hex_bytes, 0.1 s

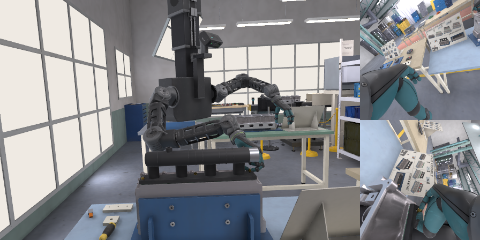R 247 323 909, -29 76 -58, 89 0 -45, 1, tips 17 34 106, 19 56 108, 7 44 68, -10 41 60. L 631 235 1548, -1 100 -1, -50 0 86, 80, tips 15 1 124, 23 -95 125, 6 -95 126, -10 -40 66. Base. Camera 583, -1 12 99, 100 5 0

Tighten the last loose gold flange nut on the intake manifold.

8057F48038787FE8A9FFF80080080080080080080080080080080080080080080080080080029D800800800800800800800800800800800800800800800
